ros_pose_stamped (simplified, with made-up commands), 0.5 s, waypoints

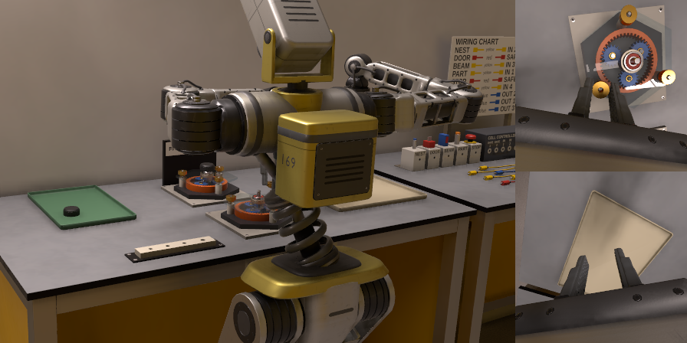R 318 -394 1021, 0 0 -100, 79 61 -1, 40. L 323 -138 943, -30 12 -95, 35 94 1, 24. Base. Camera -1112 825 1409, 82 -52 -25, -53 -85 4
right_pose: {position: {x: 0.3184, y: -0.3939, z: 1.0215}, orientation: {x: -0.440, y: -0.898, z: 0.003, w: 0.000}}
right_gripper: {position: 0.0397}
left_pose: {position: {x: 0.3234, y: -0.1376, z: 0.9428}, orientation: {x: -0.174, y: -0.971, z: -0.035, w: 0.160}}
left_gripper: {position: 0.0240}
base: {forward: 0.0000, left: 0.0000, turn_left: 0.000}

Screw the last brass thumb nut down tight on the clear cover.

right_pose: {position: {x: 0.3186, y: -0.3937, z: 1.0219}, orientation: {x: -0.440, y: -0.898, z: 0.002, w: 0.000}}
left_pose: {position: {x: 0.3251, y: -0.1393, z: 0.9381}, orientation: {x: -0.170, y: -0.972, z: -0.032, w: 0.157}}
left_gripper: {position: 0.0000}
